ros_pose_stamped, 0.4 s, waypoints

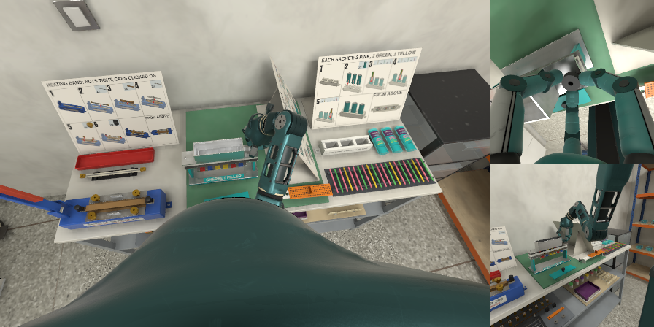R 498 -90 164, 9 14 -99, -82 -56 -15, 21, tips 0 -23 151, 16 9 150, -13 7 150. Base. Head -7 62. Camera 93 -8 824, 47 -6 -88, -12 -99 0
pose: {position: {x: 0.4985, y: -0.0897, z: 0.1645}, orientation: {x: -0.882, y: 0.464, z: -0.010, w: 0.083}}
gripper: {position: 0.0210}
thumb: {thumb_x: 0.0000, thumb_y: -0.0228, thumb_z: 0.1513}
index: {index_x: 0.0162, index_y: 0.0093, index_z: 0.1503}
middle: {middle_x: -0.0129, middle_y: 0.0074, middle_z: 0.1499}
base: {forward: 0.0000, left: 0.0000, turn_left: 0.000}
head: {pan: -0.121, tilt: 1.082}

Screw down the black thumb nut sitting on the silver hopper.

pose: {position: {x: 0.4999, y: -0.0887, z: 0.1641}, orientation: {x: -0.936, y: 0.340, z: 0.002, w: 0.087}}
gripper: {position: 0.0020}
thumb: {thumb_x: 0.0000, thumb_y: 0.0021, thumb_z: 0.1377}
index: {index_x: -0.0134, index_y: -0.0077, index_z: 0.1289}
middle: {middle_x: 0.0161, middle_y: -0.0090, middle_z: 0.1282}
